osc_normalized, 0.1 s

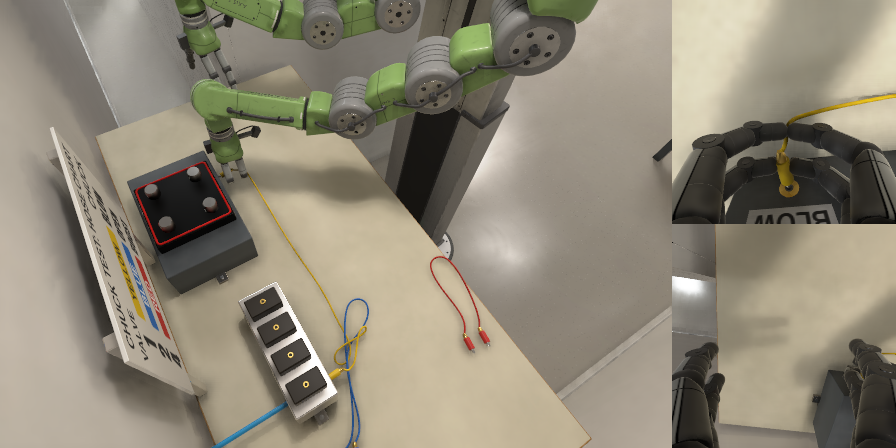R 377 -417 186, 0 0 -100, 0 100 0, 126, tips 18 -74 147, 18 74 147, -18 74 147, -18 -74 147. L 466 -232 36, 0 0 -100, 30 95 0, 0, tips 19 9 131, 18 -4 131, -18 -13 130, -18 13 130. Base. Camera 700 440 895, -34 -38 -86, -76 65 1

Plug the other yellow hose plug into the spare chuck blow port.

[0.000, 0.000, 0.000, 0.000, 0.000, 0.000, -1.00, 0.000, 0.000, 0.000, 0.000, 0.000, 0.000, 0.000, 0.000, 0.000, 0.000, 0.000, 0.000, 0.001, 0.003, 0.000, 0.000, 0.000, 0.000, 1.00, 0.000, 0.000, 0.000, 0.000, 0.000, 0.000, 0.000, 0.000, 0.000, 0.000, 0.000, 0.000, 0.000, 0.000, 0.000]
